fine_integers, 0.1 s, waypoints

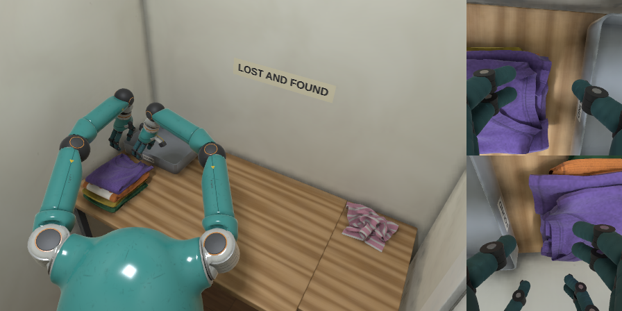R 649 97 944, 17 33 -93, -87 48 1, 55, tips 0 -36 146, 12 35 147, -12 35 147. L 705 196 943, 9 19 -98, 88 -48 -2, 54, tips 0 36 145, 12 -35 147, -12 -35 146. Base. Camera -528 -243 1885, 78 -2 -63, 0 -100 4
64925,9656,94351,-14227,24205,2889,5454,0,-3646,14553,1151,3511,14660,-1152,3526,14659,70534,19618,94350,-25918,-15282,-2613,5418,0,3623,14546,1151,-3504,14668,-1152,-3507,14636,0,0,0

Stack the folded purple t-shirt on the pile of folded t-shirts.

64425,9655,96851,-14193,24343,3263,5554,0,-3705,14556,1151,3585,14665,-1151,3582,14660,70034,19616,96850,-25734,-15127,-2379,5506,0,3670,14549,1151,-3606,14671,-1152,-3559,14642,49,4,8
